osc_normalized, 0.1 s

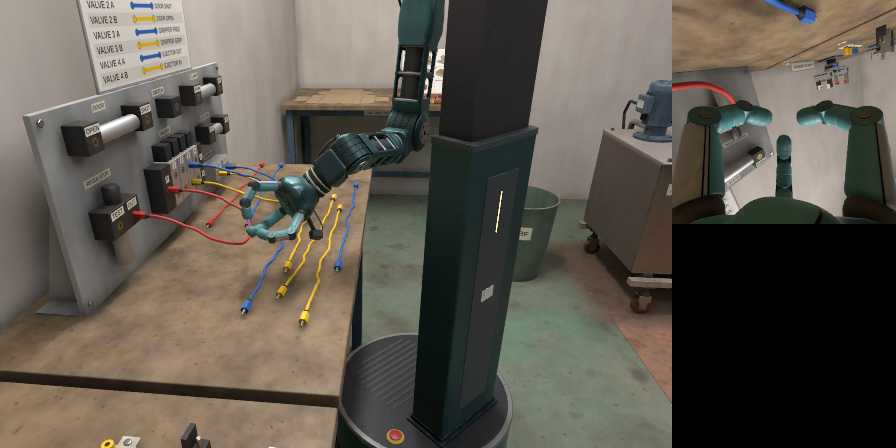R 23 508 927, -4 96 -28, -73 17 67, 32, tips 0 -24 137, 21 12 136, -21 12 137. Base. Camera -690 864 1290, 71 -56 -42, -62 -78 -2

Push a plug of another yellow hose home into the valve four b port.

[-0.015, -0.008, -0.025, -0.048, 0.084, -0.041, 0.56, 0.000, 0.000, 0.000, 0.000, 0.000, 0.000, 0.000, 0.000, 0.000, 0.000, 0.000, 0.000]
